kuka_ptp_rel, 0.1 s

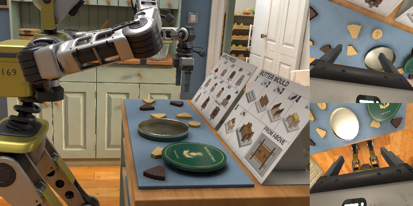R joints 106 18 -67 101 -68 113 -89, 340 -34 306, 0 0 -100, 0 -100 0, 110. L joints 100 38 -93 79 -82 94 -131, 522 212 164, -1 -1 -100, 13 -99 1, 110. Torso joints 355. Base. Camera 274 -1185 471, 10 96 -26, 100 -9 5

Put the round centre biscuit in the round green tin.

R: PTP_REL {A1 -0.02, A2 0.01, A3 -0.01, A4 -0.03, A5 -0.02, A6 0.00, A7 -0.05}
L: PTP_REL {A1 -0.04, A2 -0.09, A3 0.01, A4 -0.14, A5 -0.02, A6 0.00, A7 -0.06}
